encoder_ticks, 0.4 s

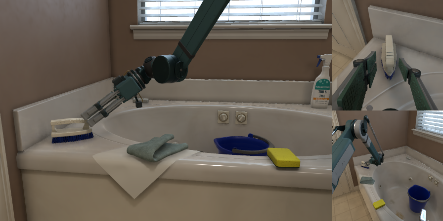R joints -4 69 140 52 70 -75, 1119 302 591, 29 76 -58, 93 -36 0, 62. Torso joints 22. Camera 130 692 847, 78 -59 -23, -60 -80 0
2001,2828,3643,2639,2841,1197,62,22

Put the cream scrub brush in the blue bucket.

1986,2862,3626,2641,2836,1199,62,22
